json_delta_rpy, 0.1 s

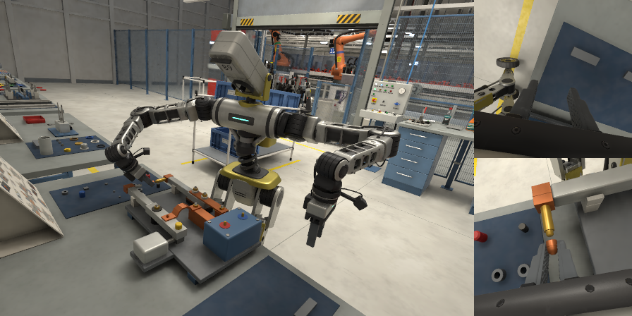R 313 -299 70, -62 16 -77, 25 97 0, 15. L 389 413 167, 0 0 -100, 100 -9 0, 45. Base. Camera 1031 489 588, -83 -44 -34, -50 86 10

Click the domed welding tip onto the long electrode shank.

{"right": {"position": {"x": -4.6, "y": 1.8, "z": -0.1}, "grip": 0.00}}
